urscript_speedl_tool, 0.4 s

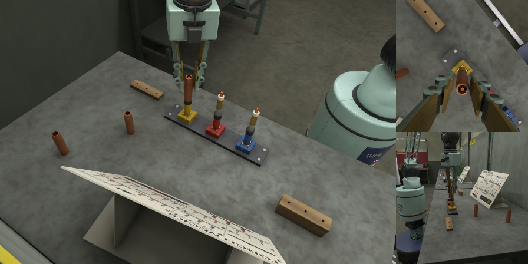R 5 534 643, 0 100 0, 99 0 14, 33. Base. Camera 699, 5 76 65, 100 -6 0

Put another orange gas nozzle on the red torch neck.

speedl(in_tool([0.000, 0.000, -0.023, 0.00, 0.00, 0.00]), a=5)
rq_move(198)
set_base([0.000, 0.000, 0.000])
